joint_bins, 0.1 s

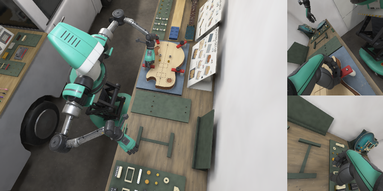R joints 116 92 -87 119 71 -86 51, 453 -417 207, 0 1 -100, 91 -42 0, 28, tips 15 25 124, 21 68 125, 4 69 125, -12 69 122, -27 71 109. L joints 108 83 -100 116 123 -68 -60, 399 247 94, 1 0 -100, -6 100 0, 23, tips 16 -28 124, 25 -66 126, 5 -66 125, -10 -41 57, -23 -41 52. Torso joints 232. Base. Camera 649 -575 1303, -17 40 -90, 97 23 -8

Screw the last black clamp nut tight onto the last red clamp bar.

128 128 128 128 128 128 128 75 128 128 128 128 128 128 128 128 128 128 128 128 128 128 128 132 122 123 122 133 121 114 20 128 128 128 128 128 128 128 128 128 128 128 128 128 128 128 128 128 128 128
